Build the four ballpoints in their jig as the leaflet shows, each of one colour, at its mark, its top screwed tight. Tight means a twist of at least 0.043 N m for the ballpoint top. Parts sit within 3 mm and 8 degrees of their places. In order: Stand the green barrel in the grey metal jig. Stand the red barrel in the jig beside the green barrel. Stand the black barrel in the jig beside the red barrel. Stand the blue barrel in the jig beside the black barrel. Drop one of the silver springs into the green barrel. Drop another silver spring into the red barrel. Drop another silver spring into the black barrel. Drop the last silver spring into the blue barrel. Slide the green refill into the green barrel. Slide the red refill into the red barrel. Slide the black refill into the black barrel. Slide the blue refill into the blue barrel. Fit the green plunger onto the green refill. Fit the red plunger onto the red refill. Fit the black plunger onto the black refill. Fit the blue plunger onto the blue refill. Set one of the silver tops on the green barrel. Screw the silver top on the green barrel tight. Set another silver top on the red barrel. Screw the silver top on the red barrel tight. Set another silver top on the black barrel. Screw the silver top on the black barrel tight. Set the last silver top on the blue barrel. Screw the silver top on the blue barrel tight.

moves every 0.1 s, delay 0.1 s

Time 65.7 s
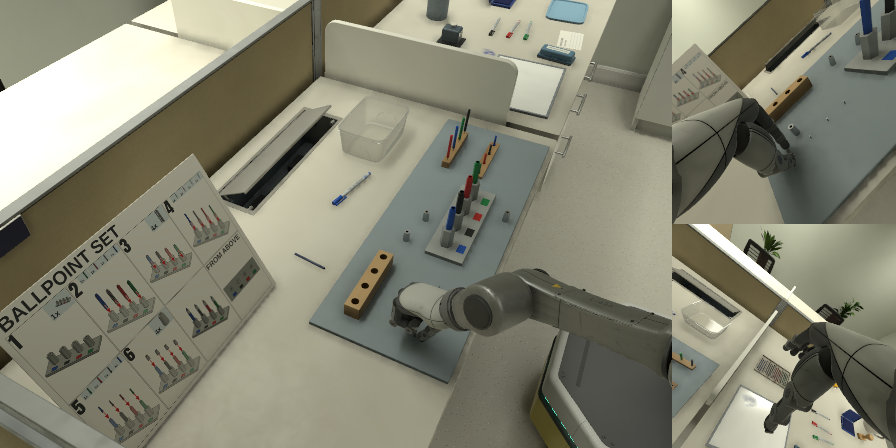C543 R620607600500600500411500546104t509490633i525612635m507613635r489613631e718589618 L536704408493600506573509432002t516462635i517436636m507452580r489456571e623625337

Lt501495500i501506500
Lt500498499i500503499
Lr500500499
Li500501499m500501499
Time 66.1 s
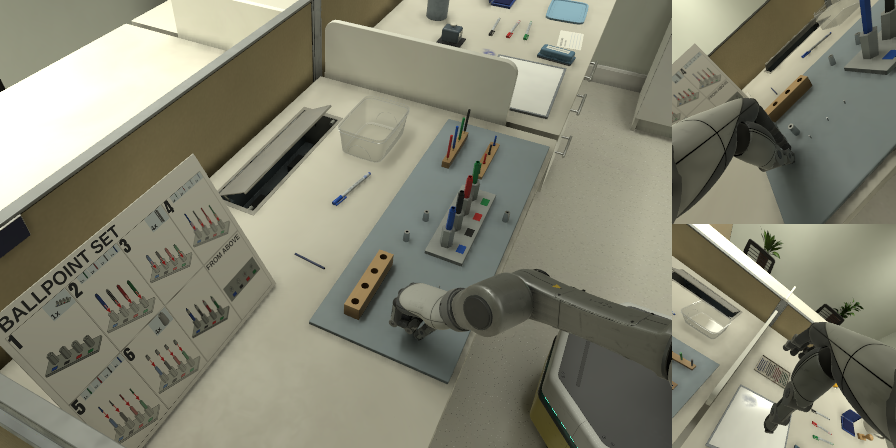C543 R620607600500600500411500546104t509490633i525612635m507613635r489613631e718589618 L536704408493600506573510432000t517458635i518440637m507452580r489456571e623625337

hold
Lr500500499
L502498501m500500499
hold
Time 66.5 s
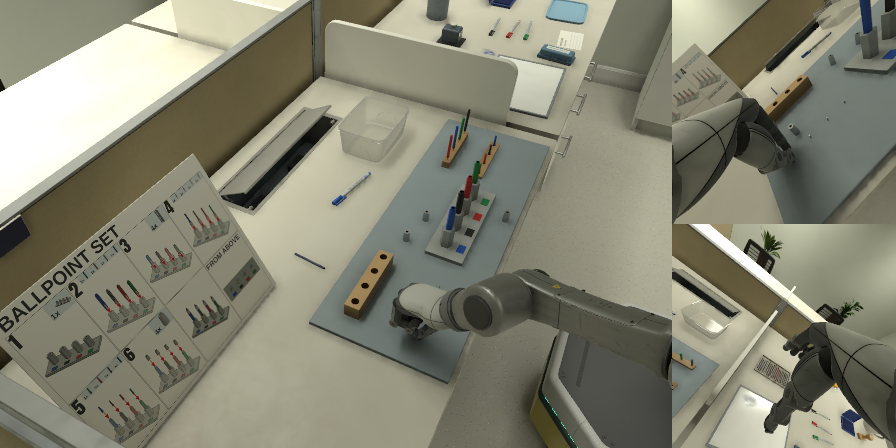C543 R620607600500600500411500546104t509490633i525612635m507613635r489613631e718589618 L536704408493600506573509432000t517458634i517441636m507453579r490456570e623625337

hold
hold
Lt500499500
Lt500499500i500501500
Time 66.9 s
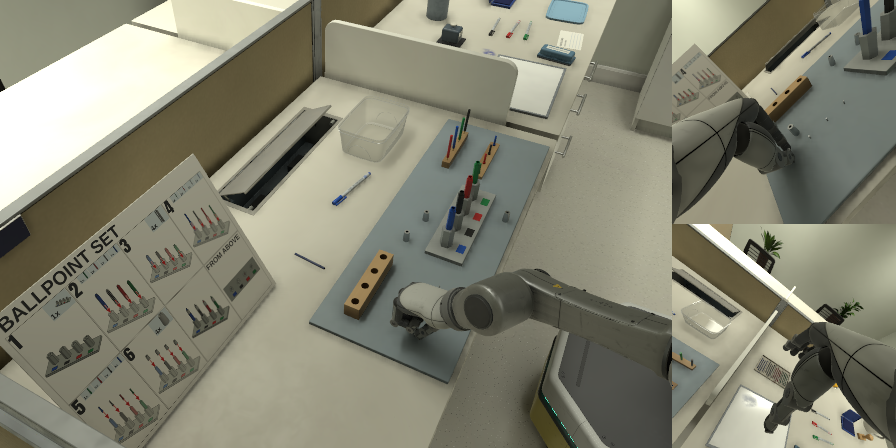C543 R620607600500600500411500546104t509490633i525612635m507613635r489613631e718589618 L536703408493600506573509432000t517458634i517441636m507453578r490456570e624625337

Lt500501500i500499500
hold
Lt500501500i500498500
Lt500502500
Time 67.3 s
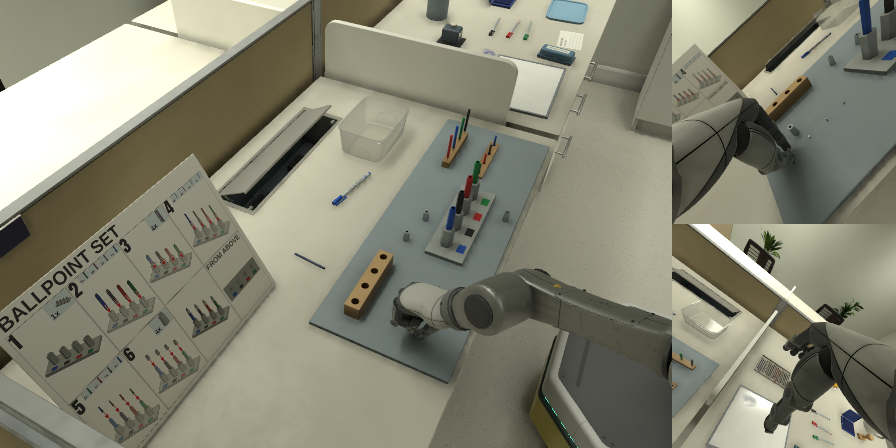C543 R620607600500600500411500546104t509490633i525612635m507613635r489613631e718589618 L536703408493600506573510432000t517460635i517440636m507453578r490456570e624625337

Lt499503500i499496500
Lm500500501r500500501
Lm500500502
Li500499500r500500501
